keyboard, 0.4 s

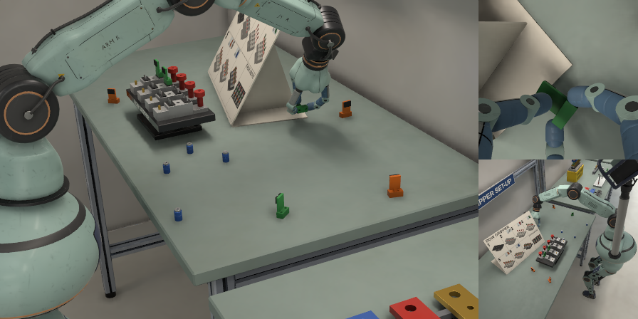R 109 673 1692, -20 87 46, 34 50 -80, 22, tips 0 -15 143, 19 7 145, -20 7 145. Base. Camera 724, -3 43 90, 100 6 0

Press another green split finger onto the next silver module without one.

> d10 r4 s31 i1 l2 x15
